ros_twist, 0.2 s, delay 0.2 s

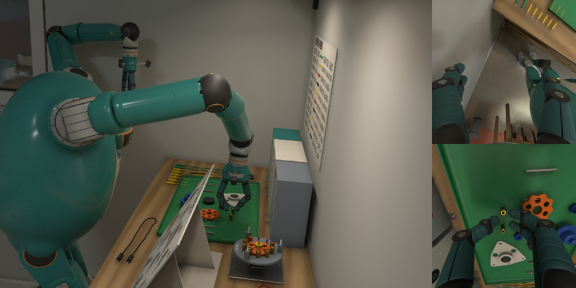R 488 -166 52, -4 2 -100, -90 43 4, 16, tips 0 -17 145, 12 16 146, -12 16 146. L 252 375 299, 0 0 -100, 0 -100 0, 126, tips 0 75 145, 12 -74 147, -12 -74 147. Base. Camera -51 -1385 691, 34 89 -31, 94 -34 7

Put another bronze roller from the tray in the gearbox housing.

right_twist: {linear: {x: 0.002, y: -0.001, z: -0.023}, angular: {x: 0.00, y: 0.00, z: 0.00}}
right_gripper: {position: 0.016}
right_thumb: {thumb_x: 0.000, thumb_y: 0.000, thumb_z: 0.000}
right_index: {index_x: 0.000, index_y: 0.000, index_z: 0.000}
right_middle: {middle_x: 0.000, middle_y: 0.000, middle_z: 0.000}
left_twist: {linear: {x: 0.000, y: 0.000, z: 0.000}, angular: {x: 0.00, y: 0.00, z: 0.00}}
left_gripper: {position: 0.126}
left_thumb: {thumb_x: 0.000, thumb_y: 0.000, thumb_z: 0.000}
left_index: {index_x: 0.000, index_y: 0.000, index_z: 0.000}
left_middle: {middle_x: 0.000, middle_y: 0.000, middle_z: 0.000}
cmd_vel: {linear: {x: 0.000, y: 0.000}, angular: {z: 0.00}}
